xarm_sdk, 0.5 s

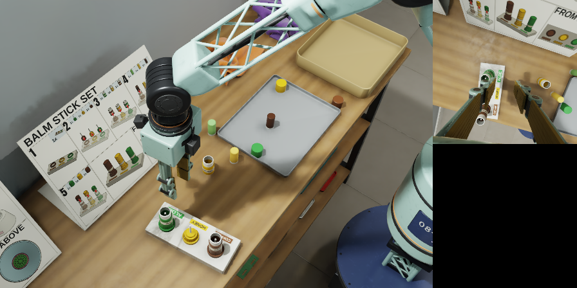R 579 -573 152, 1 0 -100, -99 -15 -1, 50. Camera 1027 -110 1194, -47 -35 -81, -61 79 1
arm.set_servo_cartesian([578.6, -572.9, 151.9, -179.5, -0.3, -81.3])
arm.set_gripper_position(240)

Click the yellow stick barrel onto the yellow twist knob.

arm.set_servo_cartesian([463.7, -589.6, 122.2, -180.0, 0.0, -81.3])
